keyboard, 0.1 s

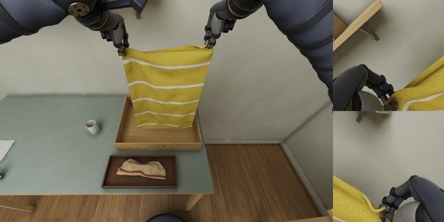R 133 187 431, 0 98 21, -1 -21 98, 0, tips 19 44 123, 25 55 125, 7 51 123, -10 43 56, -22 42 51. L -135 210 432, 0 98 20, 0 20 -98, 1, tips 19 -41 123, 23 -59 126, 5 -56 124, -10 -43 56, -22 -42 51. Base. Head 0 49. Camera 802, 0 75 66, 100 0 0

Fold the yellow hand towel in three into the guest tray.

R> a1 L> x1
